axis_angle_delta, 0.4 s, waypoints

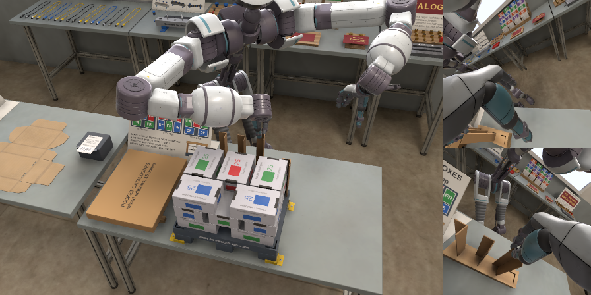R 406 -128 959, 0 0 -100, -71 71 0, 0, tips 23 49 153, 33 65 155, 6 68 154. L 562 207 1031, 1 -8 -100, 96 -28 3, 119, tips 22 14 152, 30 -130 153, 6 -130 155. Base. Camera 1468 -824 2035, -67 32 -67, 47 88 -5

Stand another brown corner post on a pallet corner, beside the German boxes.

right position: 6.1 -0.3 6.6; rotation: -0.01 -0.01 -1.00 8.6; thumb: 0.3 3.2 -1.5; index: -0.4 -2.1 -1.0; middle: 0.0 -1.0 -0.5
left position: 0.0 0.0 0.0; thumb: 0.0 0.0 0.0; index: 0.0 0.1 0.0; middle: 0.0 0.0 0.0
base: 0.0 0.0 0.0
